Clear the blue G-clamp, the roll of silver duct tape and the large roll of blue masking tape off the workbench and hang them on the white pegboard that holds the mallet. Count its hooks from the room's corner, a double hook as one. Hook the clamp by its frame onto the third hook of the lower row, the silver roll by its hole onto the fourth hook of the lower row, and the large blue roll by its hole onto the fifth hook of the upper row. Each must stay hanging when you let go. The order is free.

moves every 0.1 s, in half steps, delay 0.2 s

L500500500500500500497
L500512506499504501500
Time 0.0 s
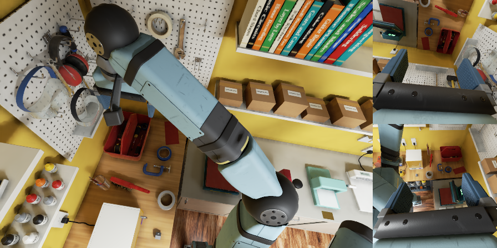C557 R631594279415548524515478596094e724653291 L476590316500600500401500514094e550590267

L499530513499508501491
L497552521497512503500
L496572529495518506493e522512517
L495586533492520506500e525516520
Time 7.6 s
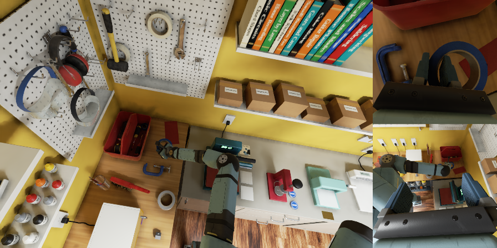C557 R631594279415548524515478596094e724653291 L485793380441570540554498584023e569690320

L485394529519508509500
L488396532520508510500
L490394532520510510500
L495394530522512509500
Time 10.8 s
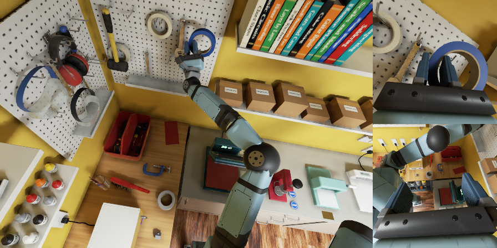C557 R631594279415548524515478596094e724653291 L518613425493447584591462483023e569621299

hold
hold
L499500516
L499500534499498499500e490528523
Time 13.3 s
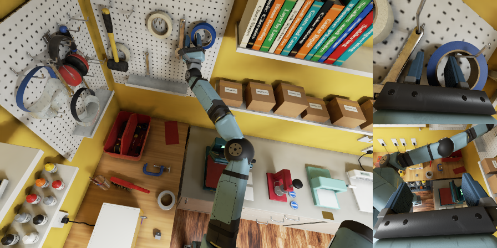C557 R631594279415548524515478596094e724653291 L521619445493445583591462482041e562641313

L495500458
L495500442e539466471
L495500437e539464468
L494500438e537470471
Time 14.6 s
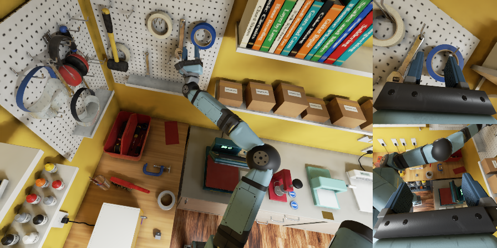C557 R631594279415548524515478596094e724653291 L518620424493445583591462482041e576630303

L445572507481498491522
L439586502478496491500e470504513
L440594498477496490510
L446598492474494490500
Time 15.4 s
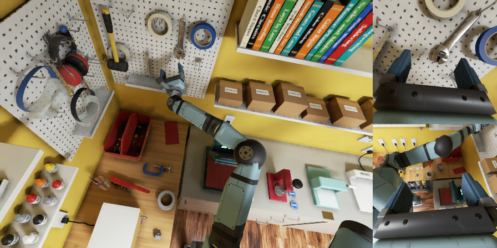C557 R631594279415548524515478596094e724653291 L497653424484474595586448500085e567634308

L466604472473486492500e493512507
L470604471473486492500
L474606466473486492500
L477606463473486492500
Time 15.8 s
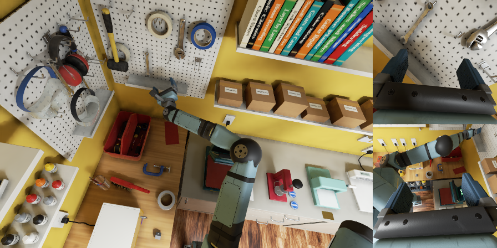C557 R631594279415548524515478596094e724653291 L488676418474496596581444519094e565635310

L479604463474484490500
L481604461475484491500
L485604460474484493500
L486604458474482493500
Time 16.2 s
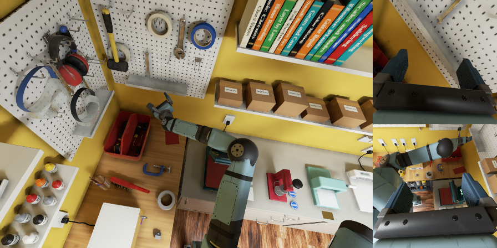C557 R631594279415548524515478596094e724653291 L483700410463517591573445540094e564640312

L488602457476482494500
L489604452476482494500
L492604452477482493500
L492602452477482493500
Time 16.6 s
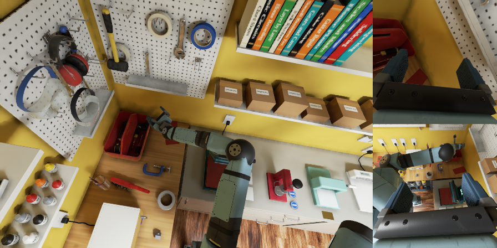C557 R631594279415548524515478596094e724653291 L479723401453536581564451559094e566648315

L493600451477482496500
L496600451477482496500
L497600449478482494500
L500600446480482495500
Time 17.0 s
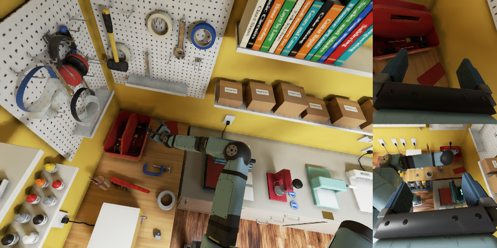C557 R631594279415548524515478596094e724653291 L477746390445551566553461575094e567658318

L501598445480484495500
L503596446480484495500
L504596445480482495500
L508598443480482495500
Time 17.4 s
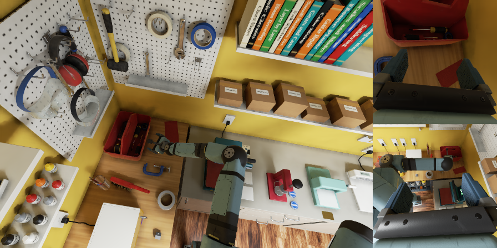C557 R631594279415548524515478596094e724653291 L477769378439562549541472587094e569671320

L510596444480484495500
L511594443480484495500
L512590441481484497500
L514580445483486498500
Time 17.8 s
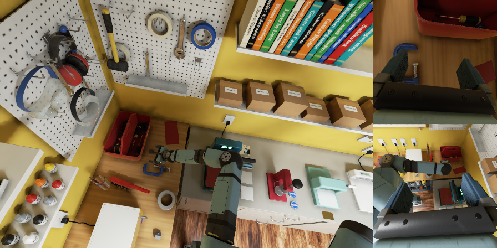C557 R631594279415548524515478596094e724653291 L478790366436571530528485595094e570686320

L513566455486488498500
L509548465491490498500
L507534477494494497500
L504516487496496499500
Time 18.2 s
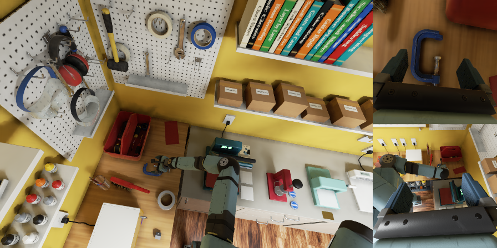C557 R631594279415548524515478596094e724653291 L481808354435575514517497598094e572700318

L501504496
hold
hold
L490514505
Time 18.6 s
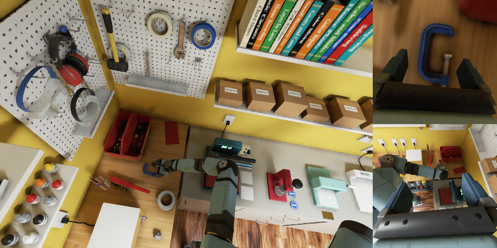C557 R631594279415548524515478596094e724653291 L481813351435576509514500599094e572704317

L483530507
L486540506
L493542505
L497536500
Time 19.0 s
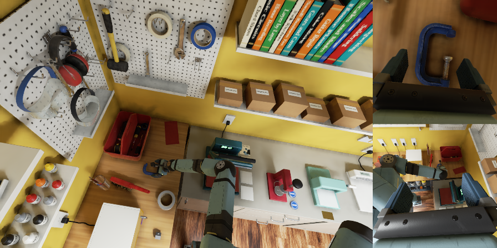C557 R631594279415548524515478596094e724653291 L479817352435576509514500599094e570707317

L501528499
L501516499
hold
L500502500
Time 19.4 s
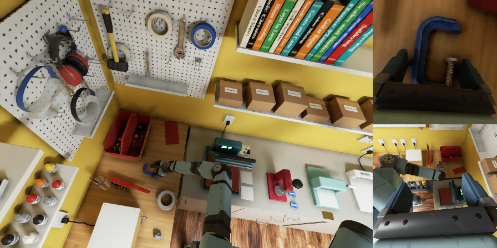C557 R631594279415548524515478596094e724653291 L479824352435576509514500599094e568715316

hold
L500502500500500500460
L500502500500500500460
L500502500500500500460
L499502501500498500460
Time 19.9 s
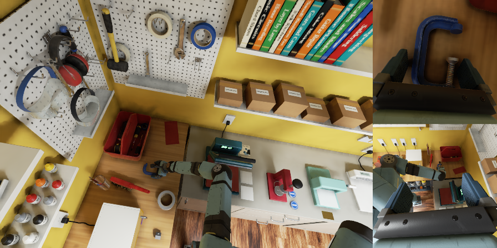C557 R631594279415548524515478596094e724653291 L479824352435575509514500599087e568715316

L500502500500500500490
L500502500500500500490
L500502500500500500490
hold
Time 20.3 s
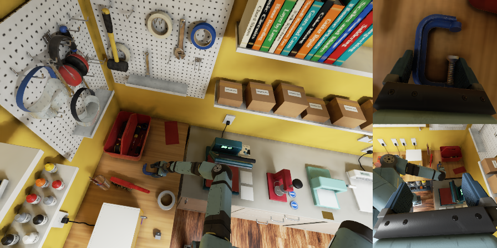C557 R631594279415548524515478596094e724653291 L479824352435575509514499599077e568715315

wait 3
L500482500
L500458500
L499430501
L500412503
L493398507500500503500
